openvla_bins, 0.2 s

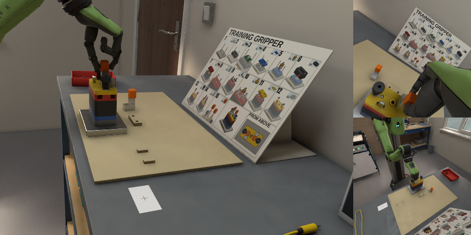R -175 -129 753, -10 92 38, 93 -5 37, 10, tips 15 30 124, 15 64 125, 7 45 63, -10 43 56. Base. Camera 340, 9 -93 -36

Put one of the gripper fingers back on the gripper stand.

128 128 128 128 128 128 47 128 122 128 128 133 128 128 128 130 128 128 130 128 128 128
